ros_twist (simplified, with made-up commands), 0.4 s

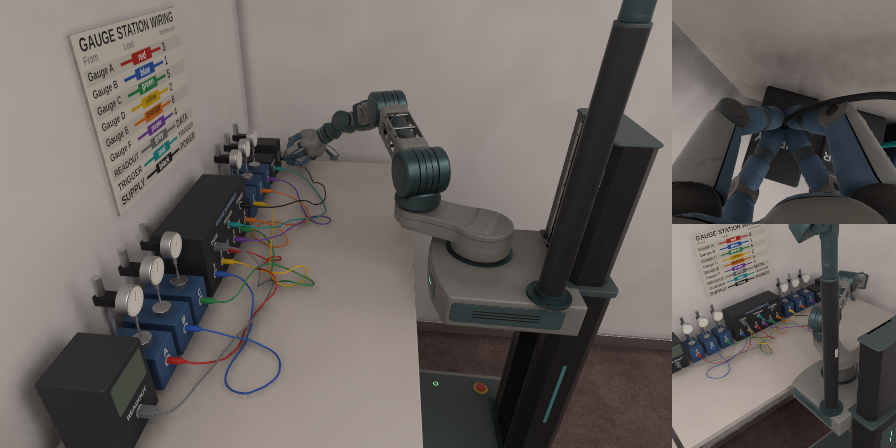R 647 -549 912, 79 -16 -59, 43 84 34, 6, tips 0 -13 157, 13 0 157, 0 12 156, -12 0 156. Base. Camera 287 956 1566, 11 -85 -52, -99 -13 0

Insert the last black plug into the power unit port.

twist: {linear: {x: 0.021, y: 0.006, z: -0.001}, angular: {x: 0.00, y: 0.00, z: 0.00}}
gripper: {position: 0.000}
thumb: {thumb_x: 0.000, thumb_y: 0.016, thumb_z: -0.010}
index: {index_x: -0.019, index_y: 0.000, index_z: -0.013}
middle: {middle_x: 0.000, middle_y: -0.020, middle_z: -0.013}
ring: {ring_x: 0.020, ring_y: 0.000, ring_z: -0.013}
cmd_vel: {linear: {x: 0.000, y: 0.000}, angular: {z: -0.002}}
